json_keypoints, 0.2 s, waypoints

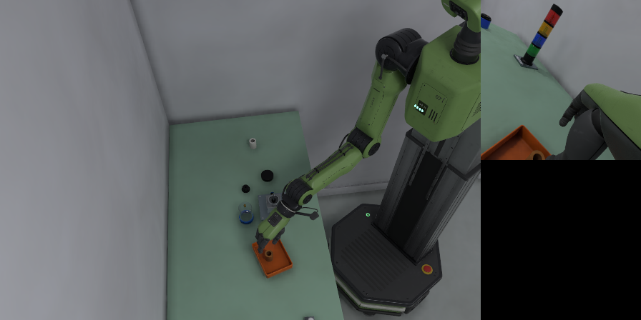R 592 -127 104, 26 1 -96, 96 5 26, 30, tips 15 15 125, 15 78 126, 7 43 74, -10 40 66. Camera 966 388 1478, -30 -50 -81, -80 60 -7
{"arm": {"points": [560.1, -128.1, 219.7, 567.4, -127.8, 97.4, 615.8, -125.5, 110.5], "thumb": [14.6, 15.4, 124.6], "index": [14.8, 78.0, 125.9], "middle": [6.6, 43.0, 74.1], "ring": [-9.7, 40.0, 65.7]}}

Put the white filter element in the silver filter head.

{"arm": {"points": [549.8, -163.2, 250.8, 556.3, -162.9, 128.2, 605.8, -160.4, 141.6], "thumb": [14.6, 15.5, 124.6], "index": [14.7, 78.1, 125.9], "middle": [6.6, 43.0, 74.2], "ring": [-9.8, 40.5, 65.1]}}
